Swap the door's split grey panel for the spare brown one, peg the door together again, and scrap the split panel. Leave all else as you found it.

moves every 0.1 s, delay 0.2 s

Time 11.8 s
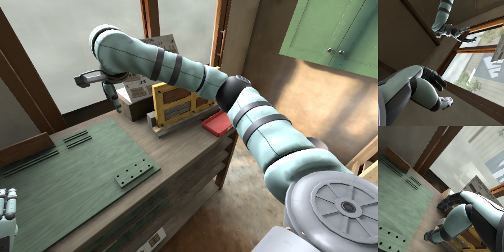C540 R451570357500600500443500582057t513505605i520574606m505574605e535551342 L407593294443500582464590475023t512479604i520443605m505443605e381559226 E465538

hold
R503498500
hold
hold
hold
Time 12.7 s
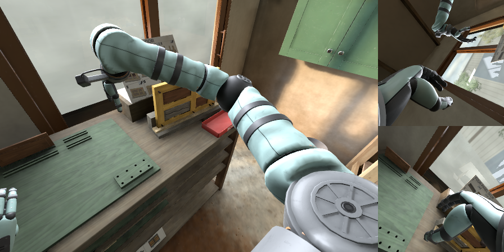C540 R451569358500600500443500582057t513505605i520574606m505574605e536551343 L407593295443500582464590476023t512479604i520443605m505443605e382559226 E465538

L504498502 B511468502
B513461503
B518453506
B520448504
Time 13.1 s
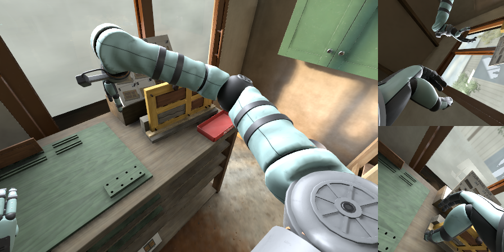C541 R452570356500600499443501582057t513505605i520574606m505574605e536551337 L408593293443500582464590475023t512479604i520443605m505443605e382559221 E465538

B518446501
B518442501
R503497498 B518440502
B518437503
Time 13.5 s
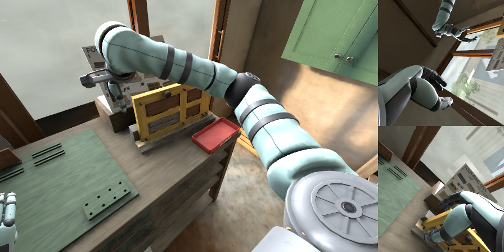C541 R456568353500600501443499582057t513505605i520574606m505574605e541549337 L411591290443499582464590476023t512479604i520443605m505443605e382559219 E465538

B521434503
B524433502
B522434504
B520435505
